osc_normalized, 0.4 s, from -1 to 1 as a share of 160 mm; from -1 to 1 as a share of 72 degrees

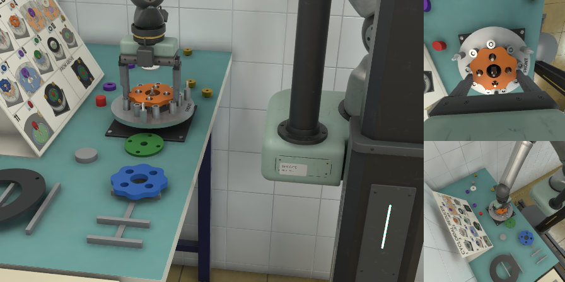R 114 470 73, 0 0 -100, 0 -100 0, 97. Camera -1028 182 614, 86 12 -49, 14 -99 1

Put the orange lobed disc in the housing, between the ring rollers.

[-0.002, -0.002, -0.059, 0.000, 0.000, 0.000, -0.59]
